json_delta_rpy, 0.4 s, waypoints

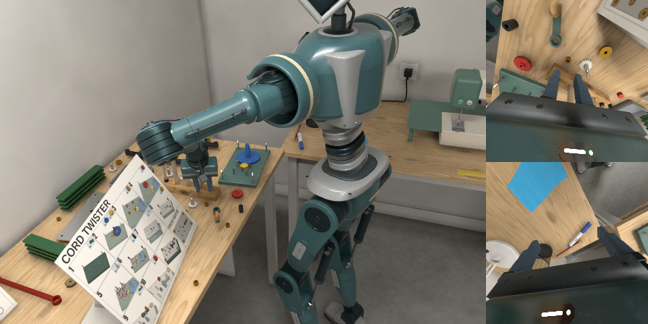R 274 -332 150, 0 0 -100, 0 100 0, 110. L 332 282 79, 15 -15 -98, 71 70 0, 28. Base. Camera -526 931 869, 60 -58 -55, -73 -68 -7

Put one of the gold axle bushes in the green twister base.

{"right": {"position": {"x": 0.0, "y": 0.0, "z": 0.2}}, "left": {"position": {"x": 3.4, "y": -3.4, "z": -63.4}, "rotation": {"roll": 0.0, "pitch": -0.1, "yaw": 0.1}}}
